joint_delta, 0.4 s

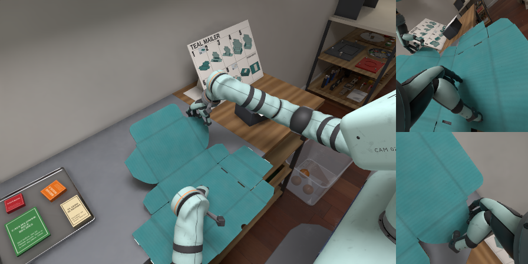R joints 66 34 -30 81 77 -109 65, 625 -157 967, -12 -2 -99, 98 12 -13, 27, tips 13 13 90, 13 68 92, 5 36 61. L joints 29 16 -26 119 68 -106 28, 421 31 864, 3 -3 -100, -57 82 -4, 54, tips 14 9 103, 13 -78 106, 5 -37 63. Torso joints 235. Base. Camera 131 331 1575, 52 -51 -68, -70 -72 0

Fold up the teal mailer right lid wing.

R478550516639562438572497t500500500i501493497m500501502 L504500495490502492504501t499501501i501500500m500500500 B500500500
